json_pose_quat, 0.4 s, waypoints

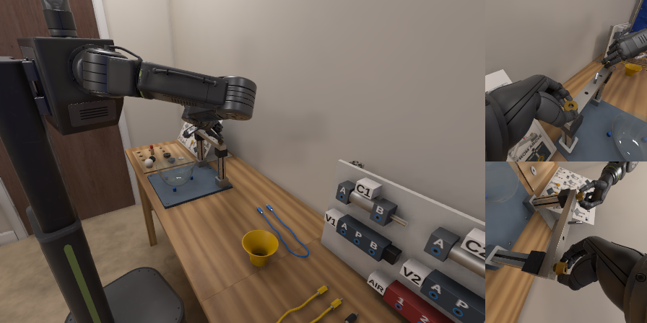R 489 -128 225, 52 -37 -77, 59 81 0, 16, tips 9 25 104, 19 54 105, 5 54 103, -8 34 50, -18 33 45. L 548 98 225, -46 -45 -77, -69 72 0, 17, tips 17 -25 104, 20 -55 105, 4 -54 104, -8 -34 50, -18 -34 45. Base. Camera -139 -853 590, 65 62 -44, 69 -72 2
{"right": {"position": [0.489, -0.128, 0.225], "rotation": [0.323, 0.290, 0.895, -0.104], "gripper": 0.016, "thumb": [0.009, 0.025, 0.104], "index": [0.019, 0.054, 0.105], "middle": [0.005, 0.054, 0.103], "ring": [-0.008, 0.034, 0.050], "little": [-0.018, 0.033, 0.045]}, "left": {"position": [0.548, 0.098, 0.225], "rotation": [0.316, 0.351, -0.872, 0.130], "gripper": 0.017, "thumb": [0.017, -0.025, 0.104], "index": [0.020, -0.055, 0.105], "middle": [0.004, -0.054, 0.104], "ring": [-0.008, -0.034, 0.050], "little": [-0.018, -0.034, 0.045]}, "base": [0.000, 0.000, 0.000]}

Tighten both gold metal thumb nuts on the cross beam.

{"right": {"position": [0.488, -0.124, 0.225], "rotation": [0.303, 0.411, 0.847, -0.147], "gripper": 0.002, "thumb": [0.019, 0.059, 0.086], "index": [0.017, 0.036, 0.098], "middle": [0.005, 0.040, 0.098], "ring": [-0.008, 0.035, 0.048], "little": [-0.018, 0.034, 0.043]}, "left": {"position": [0.548, 0.097, 0.225], "rotation": [0.332, 0.227, -0.912, 0.084], "gripper": 0.003, "thumb": [0.017, -0.060, 0.085], "index": [0.017, -0.037, 0.098], "middle": [0.005, -0.040, 0.098], "ring": [-0.008, -0.035, 0.048], "little": [-0.018, -0.034, 0.043]}}
